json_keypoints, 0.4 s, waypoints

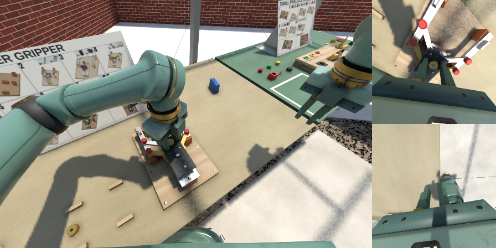R 423 -340 151, 0 0 -100, -76 -65 0, 19. L 392 40 88, 0 0 -100, 81 -59 0, 30. Base. Camera 183 -2 430, 62 -1 -78, -2 -100 0
{"right": {"points": [423.0, -340.6, 271.3, 437.8, -327.8, 151.3, 408.2, -353.0, 151.2]}, "left": {"points": [391.9, 39.7, 208.1, 411.9, 25.1, 88.1, 371.6, 54.6, 88.2]}, "base": [0.0, 0.0, 0.000]}

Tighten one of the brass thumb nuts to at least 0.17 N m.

{"right": {"points": [423.6, -339.9, 271.0, 438.0, -327.7, 150.9, 408.4, -352.9, 151.1]}, "left": {"points": [391.0, 39.6, 207.8, 415.4, 35.8, 87.7, 366.1, 43.7, 87.9]}, "base": [0.2, 0.0, -0.001]}
